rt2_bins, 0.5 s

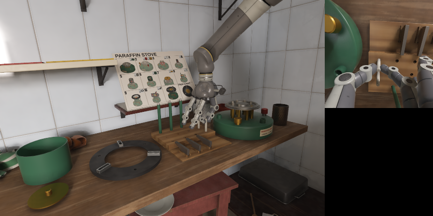R 668 194 87, 0 0 -100, -35 94 0, 5, tips 0 -16 176, 30 103 173, 0 12 178, -30 100 174. Base. Camera -77 487 355, 96 -12 -25, -14 -99 -6

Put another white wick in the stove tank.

0 128 127 163 128 128 128 255 128 128 128 128 128 128 128 128 128 128 125 129 128 128 128
